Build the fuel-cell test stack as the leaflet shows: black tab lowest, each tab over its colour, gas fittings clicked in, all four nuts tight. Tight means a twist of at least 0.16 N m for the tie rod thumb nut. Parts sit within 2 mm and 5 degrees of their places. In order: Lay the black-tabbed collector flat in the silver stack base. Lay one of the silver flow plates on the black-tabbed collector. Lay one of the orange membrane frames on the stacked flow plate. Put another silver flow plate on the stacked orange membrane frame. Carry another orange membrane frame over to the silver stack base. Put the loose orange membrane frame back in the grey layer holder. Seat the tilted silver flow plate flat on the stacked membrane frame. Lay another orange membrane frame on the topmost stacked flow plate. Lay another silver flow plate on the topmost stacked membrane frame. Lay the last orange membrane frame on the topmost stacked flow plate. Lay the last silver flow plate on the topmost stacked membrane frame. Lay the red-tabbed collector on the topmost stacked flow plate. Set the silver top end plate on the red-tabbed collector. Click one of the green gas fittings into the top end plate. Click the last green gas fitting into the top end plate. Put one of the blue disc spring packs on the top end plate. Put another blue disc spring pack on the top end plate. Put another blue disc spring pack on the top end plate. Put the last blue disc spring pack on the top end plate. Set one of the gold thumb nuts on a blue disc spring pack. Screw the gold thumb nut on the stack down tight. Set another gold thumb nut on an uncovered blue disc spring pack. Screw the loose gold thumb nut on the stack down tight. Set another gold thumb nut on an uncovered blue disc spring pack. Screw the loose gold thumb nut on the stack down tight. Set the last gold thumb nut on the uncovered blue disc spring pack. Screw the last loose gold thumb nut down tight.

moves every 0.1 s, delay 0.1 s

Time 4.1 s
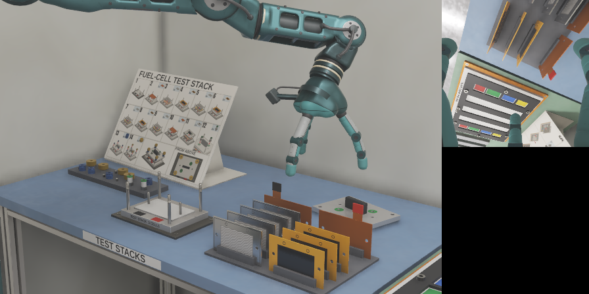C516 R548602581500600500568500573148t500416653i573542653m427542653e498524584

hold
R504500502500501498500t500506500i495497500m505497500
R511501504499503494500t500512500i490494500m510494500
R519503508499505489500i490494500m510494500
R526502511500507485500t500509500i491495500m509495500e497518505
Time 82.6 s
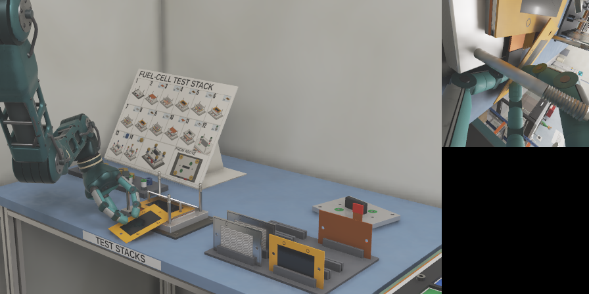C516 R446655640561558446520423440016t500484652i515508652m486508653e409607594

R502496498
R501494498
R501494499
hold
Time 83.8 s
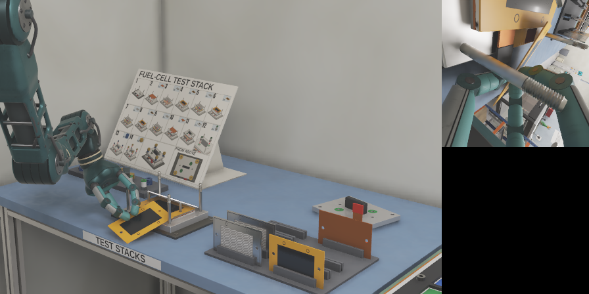C516 R447653639561558446520423440007t500487653i510506652m490505653e409607594

Ri496498500
Ri496497500
Rt500506498i494497497m507496496
Rt500511495i489494492m513493492
Rt500514493i484491488m518490488
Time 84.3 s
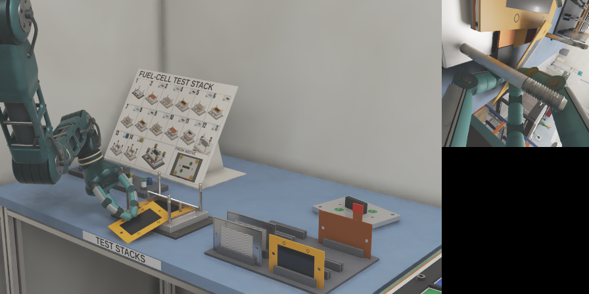C516 R447653639561558446520423440003t500486653i506504653m493504653e409607594

R500499500
R499494500t500514493
R499489500m518490488
R499487500
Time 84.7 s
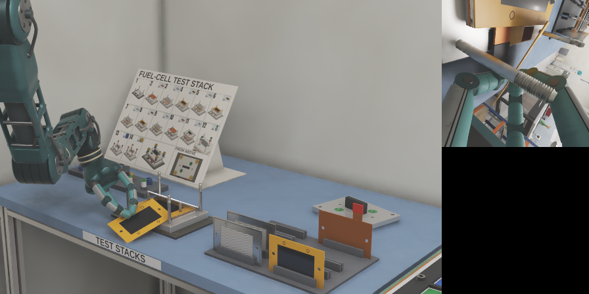C516 R447650639561558446520423440000t500489652i505503652m494503653e409607594

R498487499
R498486498
R498486498
R497486498
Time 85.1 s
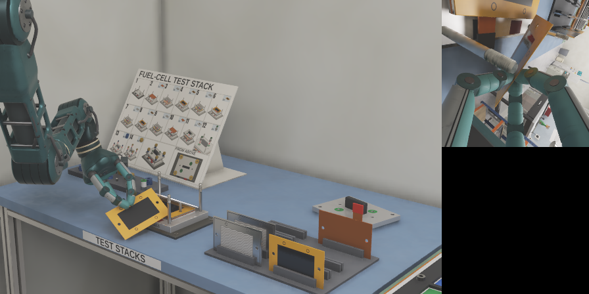C516 R446645638561558446520423439000t500490651i505503652m494503653e409607593

R497486498
R497487498
R497489498
R498493499
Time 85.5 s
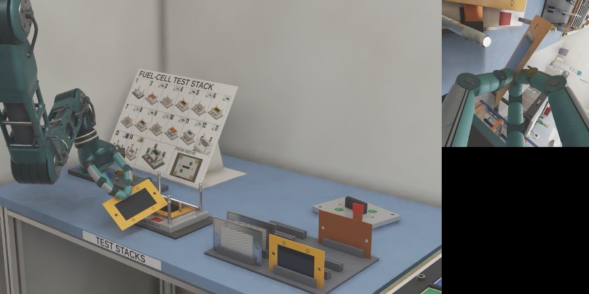C516 R445639637561559446521423439000t500490651i505503652m494503653e409607594

hold
hold
hold
R499492511501501501500
R497483522503502503500
